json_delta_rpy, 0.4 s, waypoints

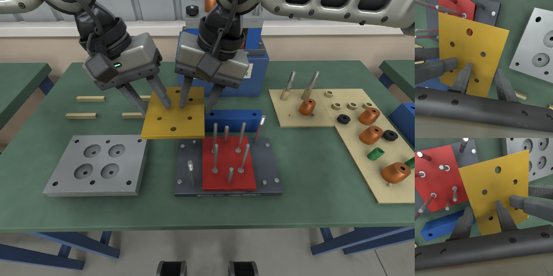R 409 24 158, 0 31 -95, -2 95 31, 42. L 407 108 157, 1 -30 -95, -2 95 -30, 43. Base. Head 0 52. Camera 115 0 420, 62 0 -79, 0 -100 0

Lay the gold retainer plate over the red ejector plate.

{"right": {"position": {"x": -39.2, "y": -72.9, "z": 10.6}, "rotation": {"roll": 2.1, "pitch": 0.1, "yaw": 0.4}, "grip": 0.35}, "left": {"position": {"x": -38.2, "y": -91.1, "z": 10.3}, "rotation": {"roll": -2.3, "pitch": -0.3, "yaw": -0.5}, "grip": 0.36}, "head": {"pan": -0.1, "tilt": -0.1}}
